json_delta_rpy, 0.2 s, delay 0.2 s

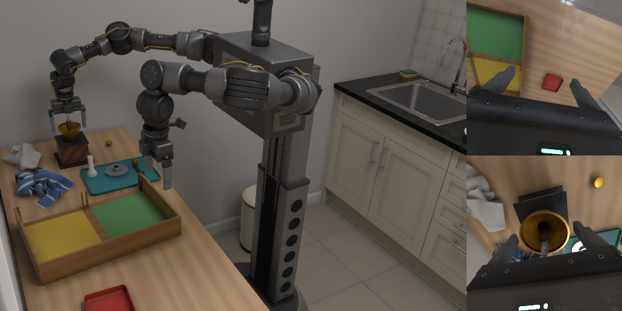R 595 -542 153, 0 0 -100, -100 5 0, 110. L 539 233 326, 0 0 -100, 0 100 0, 110. Base. Camera 969 1256 1010, -48 -73 -49, -85 53 5

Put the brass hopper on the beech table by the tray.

{"right": {"position": {"x": 0.2, "y": 0.0, "z": -0.4}, "rotation": {"roll": 0.1, "pitch": -0.1, "yaw": 0.0}, "grip": 0.64}}
